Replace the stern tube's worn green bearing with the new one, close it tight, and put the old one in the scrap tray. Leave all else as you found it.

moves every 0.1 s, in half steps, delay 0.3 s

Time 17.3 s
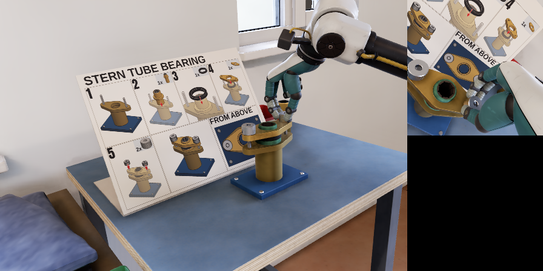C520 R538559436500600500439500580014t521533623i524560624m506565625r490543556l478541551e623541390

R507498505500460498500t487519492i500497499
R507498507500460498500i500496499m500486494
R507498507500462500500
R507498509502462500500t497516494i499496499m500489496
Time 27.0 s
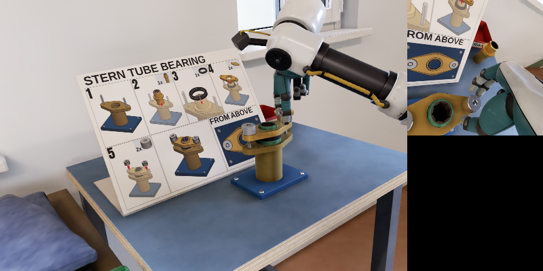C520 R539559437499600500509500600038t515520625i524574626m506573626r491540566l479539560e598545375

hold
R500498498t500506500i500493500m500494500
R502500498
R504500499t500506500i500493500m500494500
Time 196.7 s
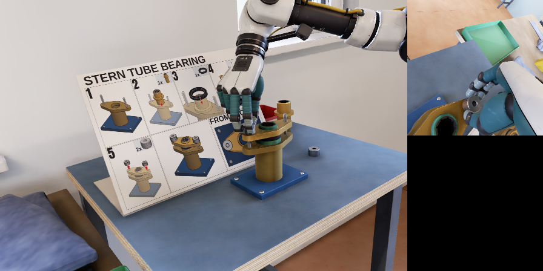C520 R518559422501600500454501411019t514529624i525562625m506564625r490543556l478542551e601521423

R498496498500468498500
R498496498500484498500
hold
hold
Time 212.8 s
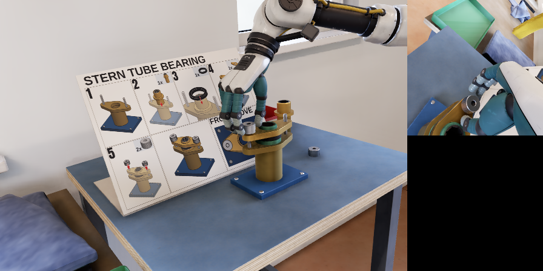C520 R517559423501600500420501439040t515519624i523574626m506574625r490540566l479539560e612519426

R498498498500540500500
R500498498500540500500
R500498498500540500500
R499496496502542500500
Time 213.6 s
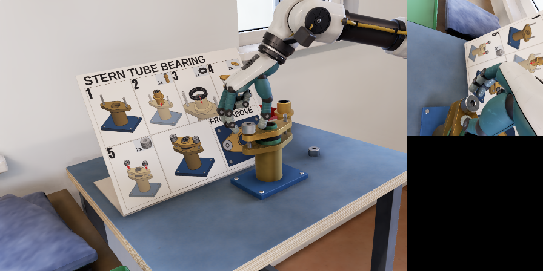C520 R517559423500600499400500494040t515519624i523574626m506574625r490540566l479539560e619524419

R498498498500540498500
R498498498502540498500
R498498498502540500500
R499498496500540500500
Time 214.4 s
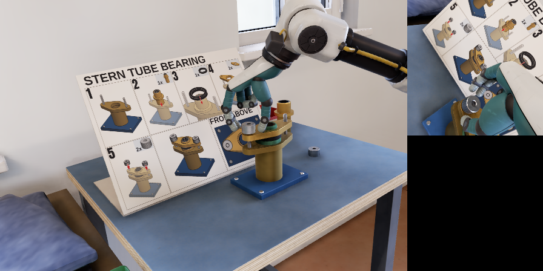C520 R517559422500600499414501550040t515519624i523574626m506574625r490540566l479539560e613539397

R498498498500540500500
R498496498502540500500
R500498498502540498500
R500498498500540498500
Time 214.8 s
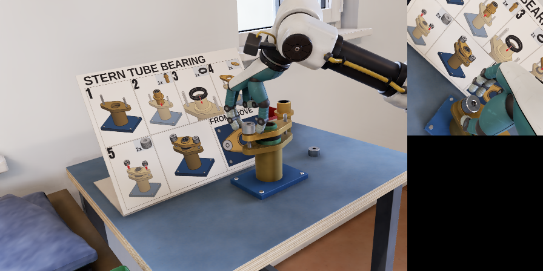C520 R518559422500600499429501571040t515519624i523574626m506574625r490540566l479539560e605543385

R500498498500540500500
R498498498500540500500
R498498498500540498500
R500496498500540498500
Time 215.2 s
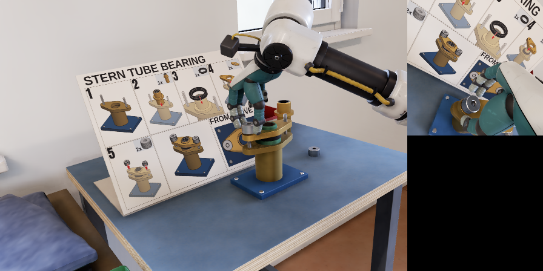C520 R518559422500600499456501590040t515519624i523574626m506574625r490540566l479539560e598545377

R500496498502540500500
R500498498500540500500
R500498498500540500500
R500498498500540500500
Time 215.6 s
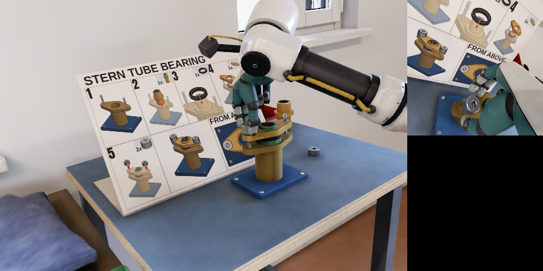C520 R518559422500600499484501599040t515519624i523574626m506574625r490540566l479539560e590544372

R500498498500538500500
R500496498500522498500
R500496498500508498500
hold
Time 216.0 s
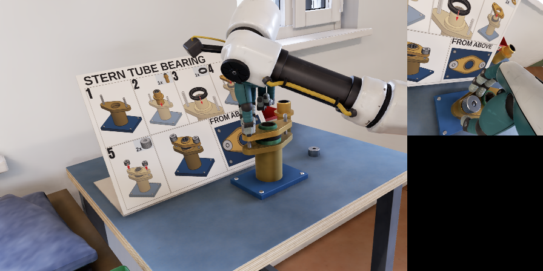C520 R517559422499600499513501599040t515519624i523574626m506574625r490540566l479539560e584542370

hold
Rt500505500i500494500m500495500
hold
Ri500494500m500495500
Rt500504500i500494500m500495500
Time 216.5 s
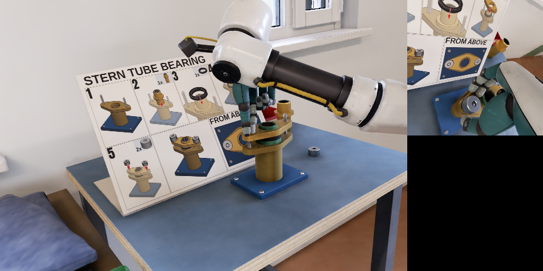C520 R517559423500600499520501598040t515519624i523574626m506574625r490540566l479539560e581541370

Ri500494500m500495500
Rt500504500i500494500m500495500
Rt500504500i500494500m500495500
Rt500501500i500498499m500499500
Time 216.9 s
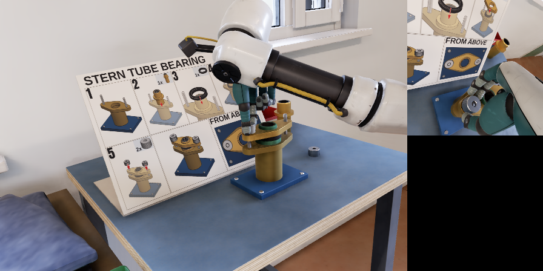C520 R517559423500600499520501598028t515524624i523566626m506568625r490540566l479539560e581541370

Rt500507498i499496498m500497498r500500499l500500499
Rt501514496i499493497m499495497r500500497l500500497
Rt501517495i499491497m499493497l501500497
Rr500500497
Ri498490497m500492497r500500497l501501497
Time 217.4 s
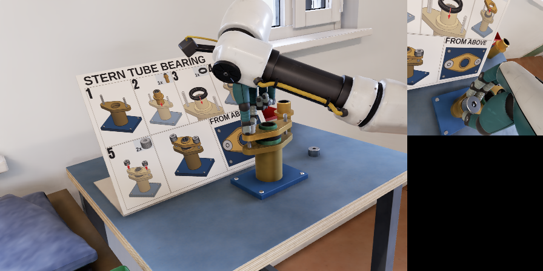C520 R517559423500600499520501598021t515527624i524562625m507564625r490540566l479539559e581541370

Rr500500497
Rr500500497l500500498
R500496498500496500500r500500497l500500498
R500496498500484500500
R501496496500470502500
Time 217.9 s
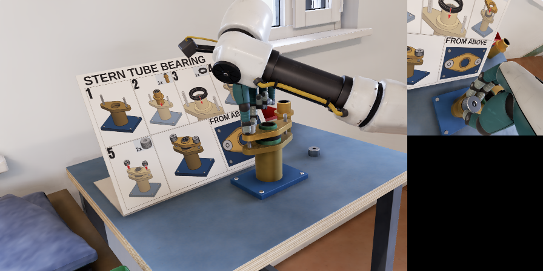C520 R517559423500600499520501598019t515528624i524562625m506563625r490540561l479540555e581541370

R501496496500460502500r500501498l500501499
R502498498500458500500
R500498498500460500500
R501498496500460500500t501516495r499501499l500501499
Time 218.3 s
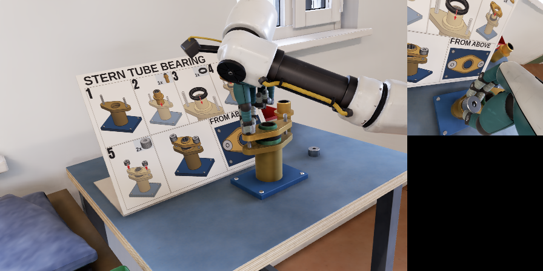C520 R517559423500600499509501600019t515528624i523562625m506563625r491540558l479540553e583542370

R501498496500460500500
R500498498500460500500
R502498498500460500500t500516496m500494498r500502499
R502498498500460500500
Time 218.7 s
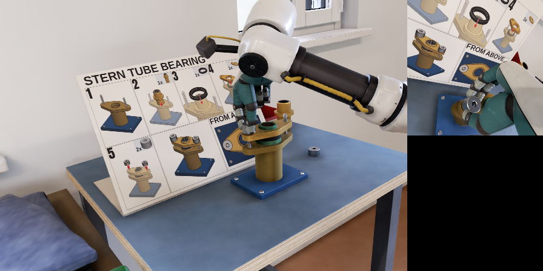C520 R517559423500600499479501598019t516528624i523562625m506563625r490541557l479541552e590544372

R500498498500460500500
R500498498500460500500
R500498498500460502500
R500498498500460502500
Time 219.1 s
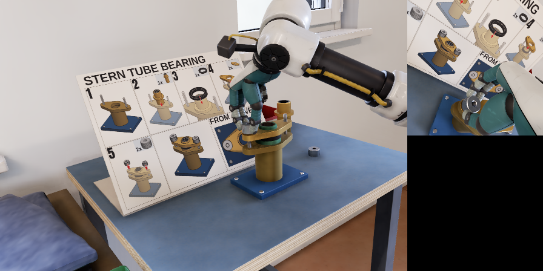C520 R517559423500600499452501588019t516528624i524562625m506563625r490543556l478542551e597544377

R500498498500460500500
R500498498500460500500
R500498498500460500500
R502498498500460500500
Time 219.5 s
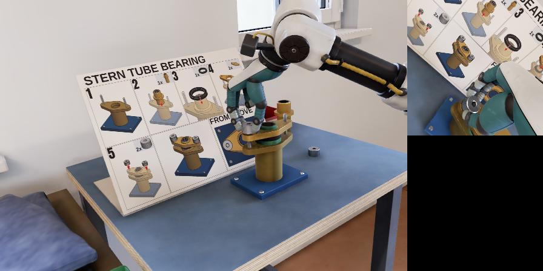C520 R517559422500600499429500570020t516528624i523562625m506563625r490543556l478542551e605543385

R502498498500460500500
R502498498500460500500
R500498500498460500500
R500498500498460500500
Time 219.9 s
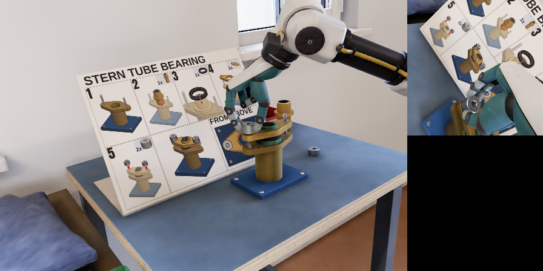C520 R517559422500600500413501550019t516528624i524562625m506563625r490543556l478542551e612539397

R500498500500460500500
R500498498500460500500
R500498498500460500500t499516495m500493497
R500498500500460500500
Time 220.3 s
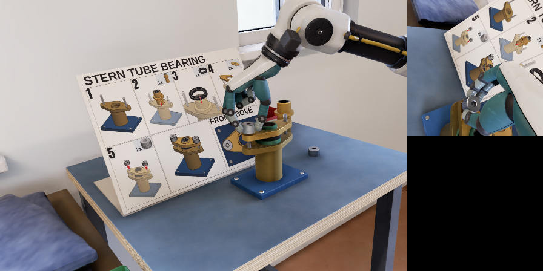C520 R517559422501600499402501519019t516528624i524562626m506563625r490543556l478542551e618532409

R500498500500460500500
R500498500500460500500
R500498500500460500500
R500498500500460500500
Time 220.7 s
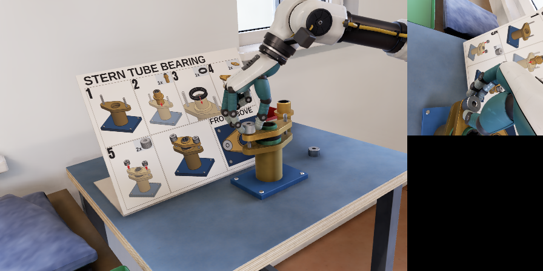C520 R518559422500600500401500489019t515528624i524562626m506563625r490543556l478542551e619524419

R498498500498460500500
R498498502498460498500
R498496500500460498500
R500498500502460500500
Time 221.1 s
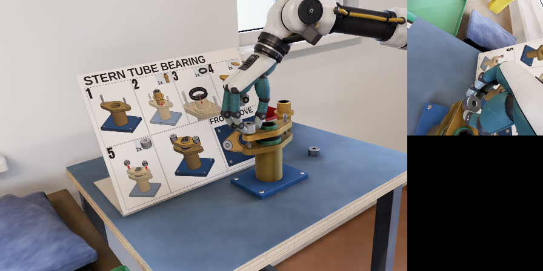C520 R518559422500600500408500461019t515528624i524562626m506563625r490543556l478542551e618519424

R500498500500458500500
R500496500500460500500
R498498500500460500500
R498498500500460500500
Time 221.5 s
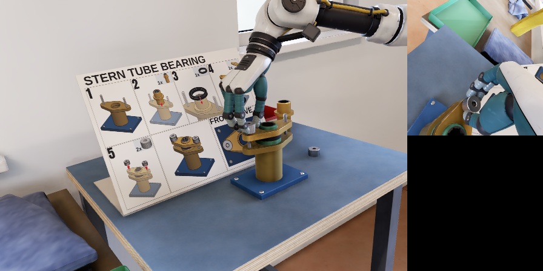C520 R518559422501600500423501436019t515528624i524562625m506563625r490543556l478542551e612519426

R498498500500460498500
R498498500500460498500
R498498500500460500500
R498498500500460500500
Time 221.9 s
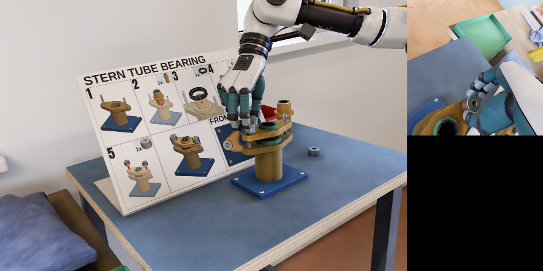C520 R518559422500600500442500419019t515528624i524562625m506563625r490543556l478542551e604520424

R498498500502460498500
R498498500502462498500
R498498500500476498500
R498498500500490500500
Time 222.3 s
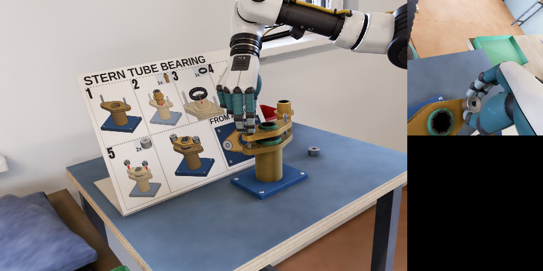C520 R518559422500600500471500404019t515528624i524562625m506563625r490543556l478542551e595522421

hold
hold
Rt500512497i499492498m500495498
Rt500504499i500497499m500498499
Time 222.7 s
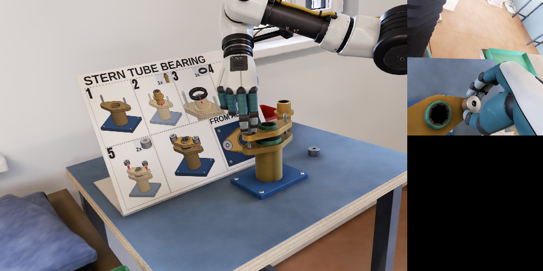C520 R518559422500600500489500401019t515528624i524562626m506563625r490543556l478542551e589523418

Rt500499500i500501500m500501500
Rt500497500i499503500m500503500
Rt499495500i499505500m500505500
Rt499490500i499512499m500510500r500498504l500500503
Rt500494500m500508500r500499504l500499503
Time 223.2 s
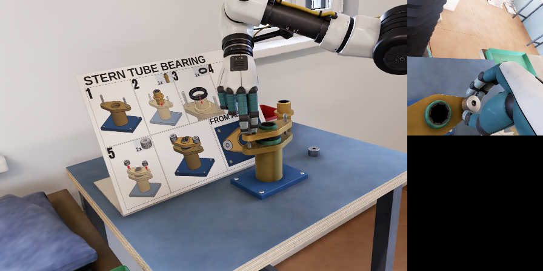C520 R518559422500600500489500401022t516527624i524564626m506565625r490543556l478542551e589523418

Ri500505500m500504500r500498507l501498506
Rl500499503
Rr500500503l500500503
Rr500500502l500500502
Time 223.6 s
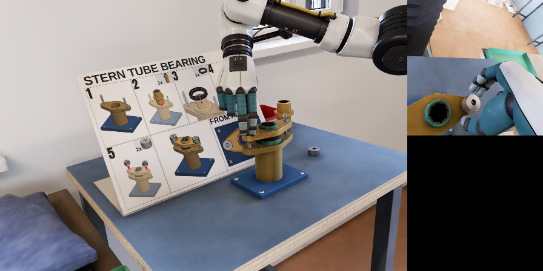C520 R517559423500600500489500401041t515519624i523575625m506574625r490542559l478541554e588523418

Rr500500502
hold
R500496498500502500500r500500501l500500501
R500496498500516500500
R502498498500532500500l501499501
R502498498502540500500
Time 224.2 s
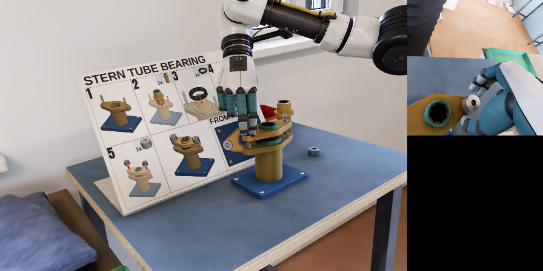C520 R517559423500600500489500401041t515519624i523575626m506574625r490540565l478540558e588523418

R502496498500540500500
R502496498500540500500
R500496498500542500500
R501496496500542500500
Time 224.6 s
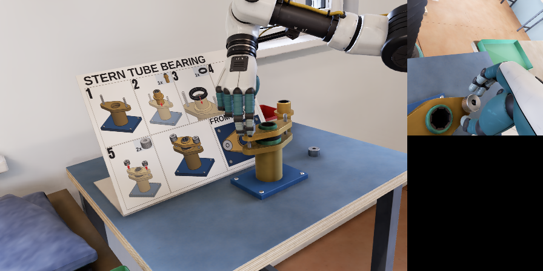C520 R517559423501600501471501404041t515519624i523575626m506574625r490540566l479539560e594522420

R501496496500540500500
R500498498500540500500
R500498498500540502500
R500498498502540502500
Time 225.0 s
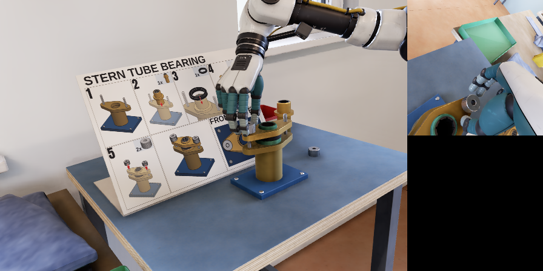C520 R517559423501600500444501417041t515519624i523575626m506574625r490540566l479539560e604520424

R500498498502540500500
R498498498500540500500
R499498496500540500500
R501498496500540500500
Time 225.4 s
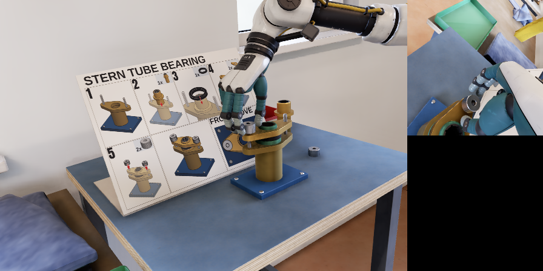C520 R518559423501600500422500437041t515519624i523575626m506574625r490540566l479539560e612518426

R501498496500540500500
R500496498500540500500
R498496498500540500500
R498498498502540500500
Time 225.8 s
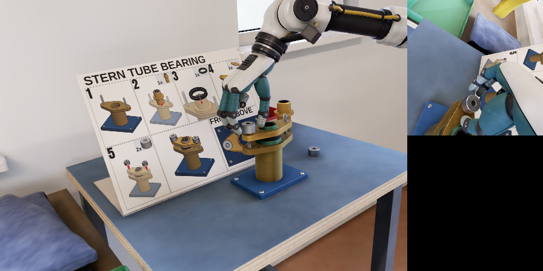C520 R518559423501600500407501462041t515519624i523575626m506574625r490540566l479539560e617519424

R498498498502540500500
R500498498500540500500
R500498498500540500500
R501498496500540498500
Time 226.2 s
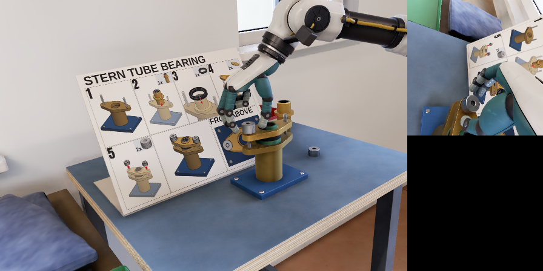C520 R518559423500600499400500491041t515519624i523575626m506574625r490540566l479539560e620524419

R498498498502540498500
R498498498502540500500
R498498498500540500500
R498496498500540498500
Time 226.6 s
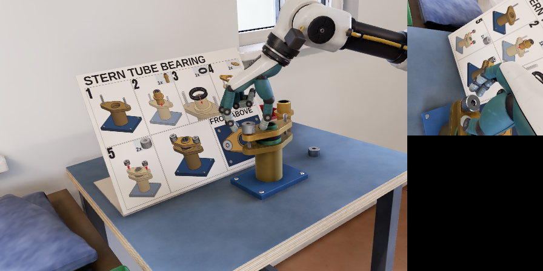C520 R518559423500600499402501520041t515519624i523575626m506574625r490540566l479539560e618532410

R498498498502540498500
R498498498502540500500
R498498498500540500500
R498496498500540498500
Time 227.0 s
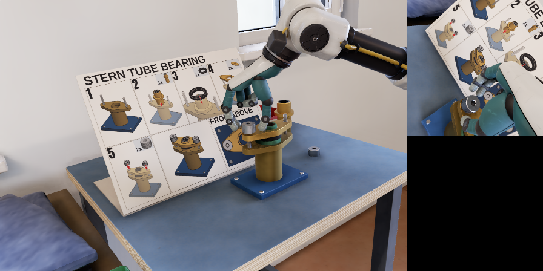C520 R518559423500600499412501547041t515519624i523575626m506574625r490540566l479539560e612539397

R500498498500540498500
R498496498502540500500
R498496498502540500500
R500496498500540498500
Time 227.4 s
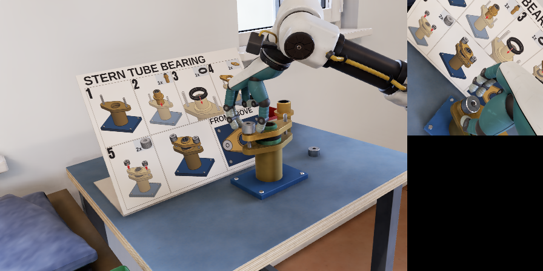C520 R518559422500600499430501571041t515519624i523575626m506574625r490540566l479539560e605543386

R500498498500540498500
R500498498500540500500
R498498498500540500500
R500498498500540500500
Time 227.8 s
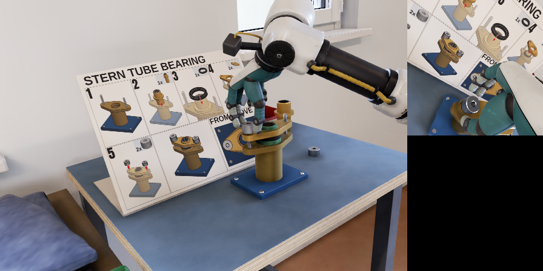C520 R517558422500600499453501588041t515519624i523575626m506574625r490540566l479539560e597544377

R500498500502540498500
R500498498500540498500
R498496498500540500500
R500496498500540500500
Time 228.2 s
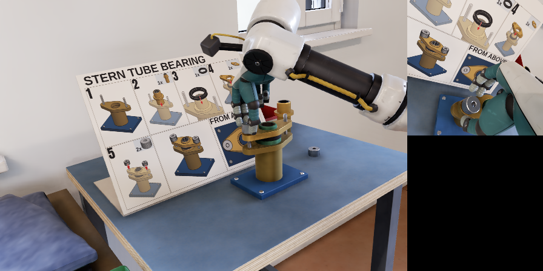C520 R517558423499600499481501598041t515519624i523575626m506574625r490540566l479539560e590544372

R500498498500536500500
R500498498500522500500
hold
hold
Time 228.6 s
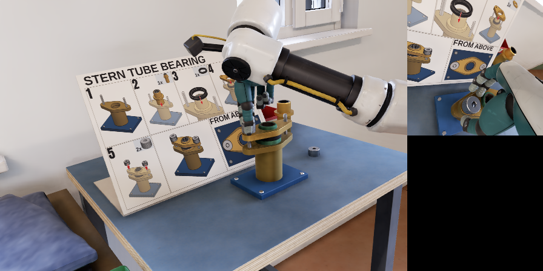C520 R517558423499600499510501599041t515519624i523575626m506574625r490540566l479539560e583542370

Rt500504500i500495500m500496500
hold
Rt500504500i500495500m500496500
Rt500503500i500495500m500496500
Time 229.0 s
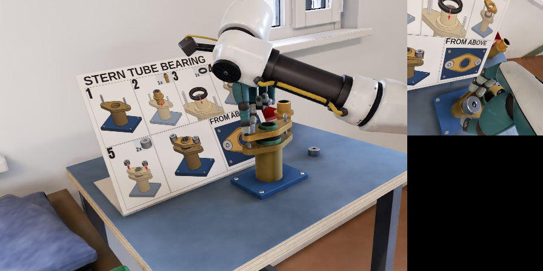C520 R517559423499600499520501598040t515519624i523574626m506574625r490540566l479539560e581541370

Rt500503500i500495500m500496500
Rt500503500i500494500m500496500
Rt499503500i500494500m500496500
Rt499504500i500494499m500496500
